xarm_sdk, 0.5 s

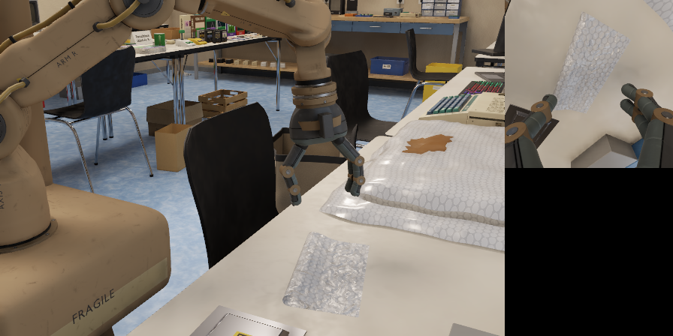R 377 280 855, 15 1 -99, 74 66 12, 69, tips 0 -42 122, 10 41 123, -10 41 123. Camera 622 -366 1122, -46 83 -32, 87 49 0
arm.set_servo_cartesian([377.2, 280.0, 855.0, 173.3, 5.0, 131.0])
arm.set_gripper_position(553)
arm.move_thumb(0.0, -42.2, 122.0)
arm.move_index(9.7, 41.0, 123.0)
arm.move_middle(-9.7, 41.4, 123.1)

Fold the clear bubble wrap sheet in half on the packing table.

arm.set_servo_cartesian([354.0, 286.6, 873.0, 171.7, 5.3, 126.7])
arm.set_gripper_position(559)
arm.move_thumb(0.0, -42.8, 121.8)
arm.move_index(9.7, 41.3, 123.0)
arm.move_middle(-9.7, 41.7, 123.1)
